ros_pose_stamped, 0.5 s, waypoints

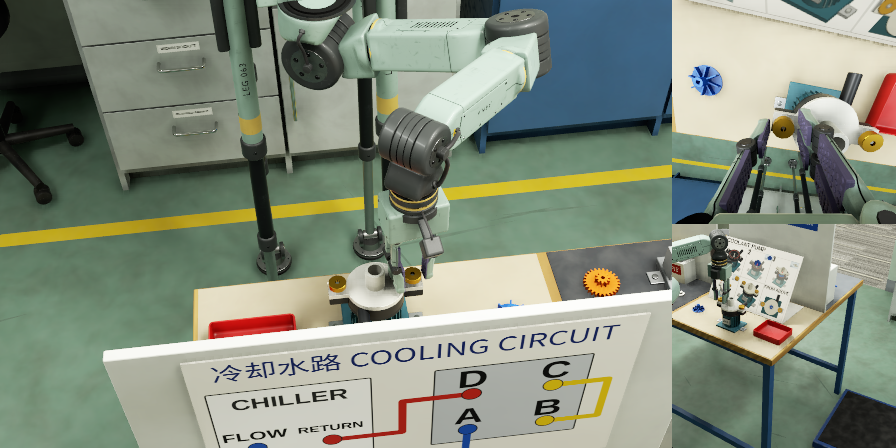R 703 53 121, 0 0 -100, 11 -99 0, 33. Camera 1504 -140 1115, -67 8 -73, 17 98 -5
pose: {position: {x: 0.7033, y: 0.0532, z: 0.1205}, orientation: {x: 0.999, y: 0.054, z: 0.001, w: 0.001}}
gripper: {position: 0.0327}

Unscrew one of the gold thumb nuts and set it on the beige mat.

pose: {position: {x: 0.7036, y: 0.0535, z: 0.1204}, orientation: {x: 0.884, y: -0.468, z: 0.000, w: 0.000}}
